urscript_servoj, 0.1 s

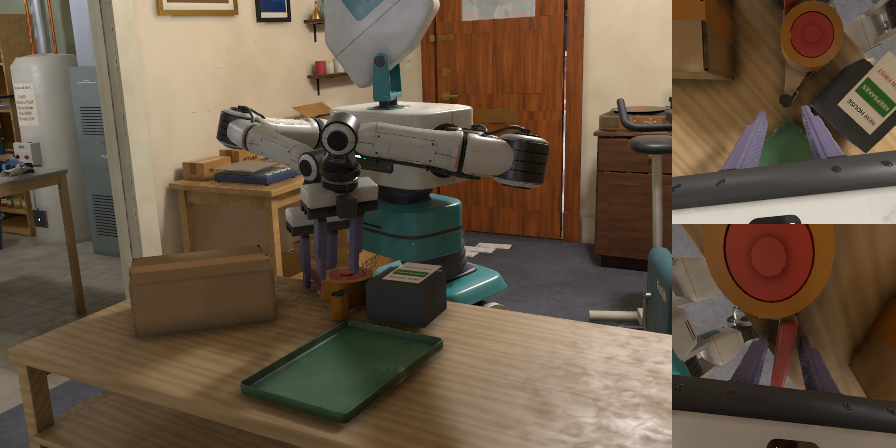R joints 102 -3 -100 98 -76 86 22, 320 51 18, -3 -15 -99, 97 -25 0, 43. L joints 102 63 -88 106 -70 94 -59, 414 264 112, -6 -22 -97, -97 25 1, 52. Torso joints 309. Base. Camera 1144 1340 517, -55 -80 -24, -82 57 -6
servoj([1.7737, -0.0515, -1.7462, 1.7028, -1.3347, 1.5031, 0.3877]) # right
rq_move(170) # right
servoj([1.7777, 1.1053, -1.5376, 1.8522, -1.2173, 1.6437, -1.0322]) # left
rq_move(152) # left
set_torso([0.309])
set_base([0.000, 0.000, 0.0000])

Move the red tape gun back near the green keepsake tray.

servoj([1.7744, -0.0532, -1.7466, 1.7016, -1.3343, 1.5043, 0.3880]) # right
rq_move(160) # right
set_base([0.000, 0.000, -0.0002])
